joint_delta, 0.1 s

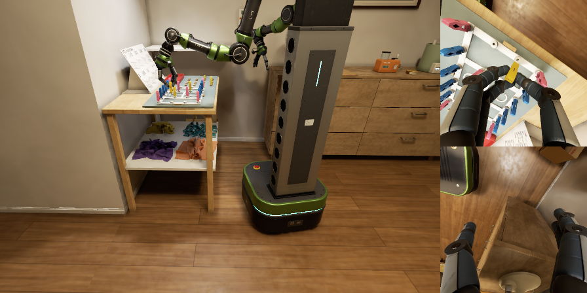R joints -23 55 21 -1 -116 4, 617 0 868, 2 -6 -100, 94 35 0, 126, tips 0 -75 146, 12 74 147, -12 74 147. L joints 84 8 102 -13 -80 -159, 113 682 882, 1 -13 -99, -27 95 -13, 0, tips 0 8 145, 12 -14 147, -12 -3 145. Torso joints 657. Base. Camera -1177 629 1188, 87 -15 -48, -17 -99 0

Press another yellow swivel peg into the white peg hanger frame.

L503492465497545507500t500488494i500517493m500504498 B500500500
